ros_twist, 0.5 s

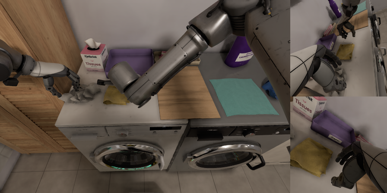R 572 65 63, 1 0 -100, 98 -18 1, 45, tips 14 21 134, 25 82 135, 6 82 135, -11 80 131. L 521 315 138, 0 0 -100, -62 79 0, 49, tips 13 -19 134, 25 -83 136, 7 -83 135, -11 -84 131. Base. Head 0 49. Camera 133 2 551, 66 0 -75, 0 -100 0

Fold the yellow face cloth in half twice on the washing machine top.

right_twist: {linear: {x: 0.001, y: 0.051, z: -0.052}, angular: {x: -0.02, y: -0.03, z: -0.69}}
right_gripper: {position: 0.029}
right_thumb: {thumb_x: 0.003, thumb_y: 0.015, thumb_z: 0.000}
right_index: {index_x: 0.000, index_y: -0.019, index_z: 0.000}
right_middle: {middle_x: 0.000, middle_y: -0.021, middle_z: 0.000}
right_ring: {ring_x: 0.000, ring_y: -0.020, ring_z: 0.000}
left_twist: {linear: {x: 0.000, y: 0.000, z: 0.000}, angular: {x: 0.00, y: 0.00, z: 0.00}}
left_gripper: {position: 0.049}
left_thumb: {thumb_x: 0.000, thumb_y: 0.000, thumb_z: 0.000}
left_index: {index_x: 0.000, index_y: 0.000, index_z: 0.000}
left_middle: {middle_x: 0.000, middle_y: 0.000, middle_z: 0.000}
left_ring: {ring_x: 0.000, ring_y: 0.000, ring_z: 0.000}
cmd_vel: {linear: {x: 0.000, y: 0.000}, angular: {z: 0.000}}
head: {pan: 0.00, tilt: 0.00}
